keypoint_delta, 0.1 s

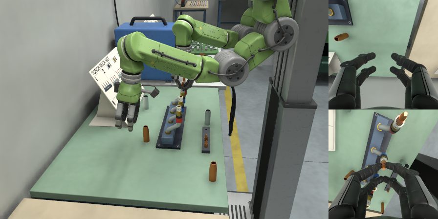R 72 467 1140, 0 100 0, 97 0 23, 5, tips 18 -9 146, 18 12 146, -18 5 145, -18 -5 145. L -134 453 808, -16 99 3, -14 0 -99, 34, tips 18 25 147, 18 -25 146, -18 -25 146, -18 25 146. Base. Camera 652, -1 45 89, 100 3 0

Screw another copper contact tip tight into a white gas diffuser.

R497500501506500505496500495t500522488i500469483m500472482r500527483 L500500500500500501500500501t500500500i500500500m500501500r500499500 B500500500
